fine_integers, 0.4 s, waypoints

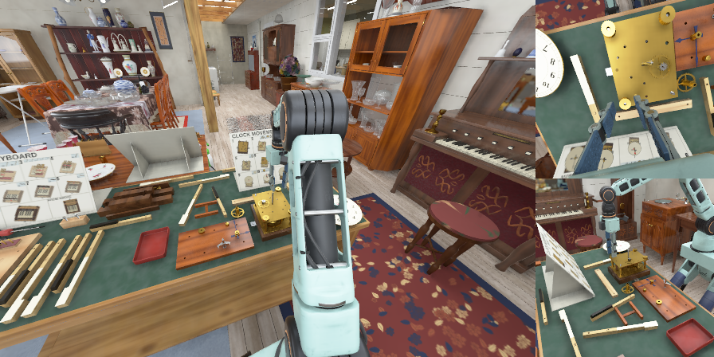R 559 -169 129, 0 0 -100, 0 100 0, 42. Base. Camera 2 103 602, 76 -30 -58, -37 -93 0
55900,-16941,12922,12,-31378,54,4195,0,0,0

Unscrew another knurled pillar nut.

56006,-16832,11908,49,-31434,-45,4195,-16,1,0
